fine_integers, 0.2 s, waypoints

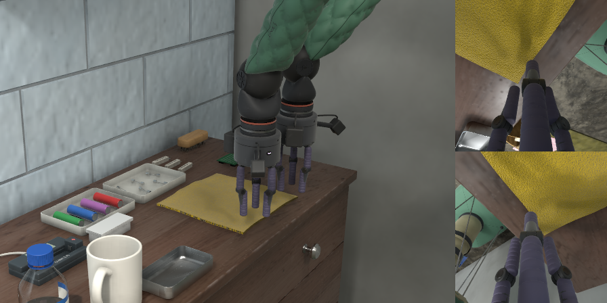R 558 30 827, 0 0 -100, 100 -8 0, 34. L 561 168 827, 0 0 -100, -52 -85 0, 34. Camera -3 1179 1356, 50 -80 -34, -84 -53 2
55753,3023,82707,23052,21330,57,3396,56110,16771,82747,30232,-8524,-78,3387

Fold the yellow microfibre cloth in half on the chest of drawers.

55773,2967,81904,23055,21330,54,3397,56252,16844,81933,30232,-8522,-76,3387
